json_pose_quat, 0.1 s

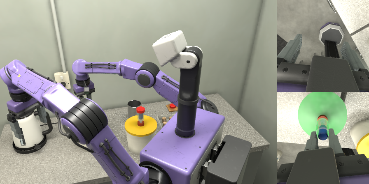R 644 -117 261, 0 0 -100, -42 -91 0, 28. L 525 263 417, 0 0 -100, 0 -100 0, 94. Base. Camera -204 652 977, 48 -72 -50, -83 -55 -2
{"right": {"position": [0.644, -0.117, 0.261], "rotation": [0.001, -0.977, 0.213, -0.001], "gripper": 0.028}, "left": {"position": [0.525, 0.263, 0.417], "rotation": [0.000, 1.000, 0.000, 0.000], "gripper": 0.094}, "base": [0.000, 0.000, 0.000]}

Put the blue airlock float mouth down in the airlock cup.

{"right": {"gripper": 0.040}, "base": [0.000, 0.000, 0.001]}
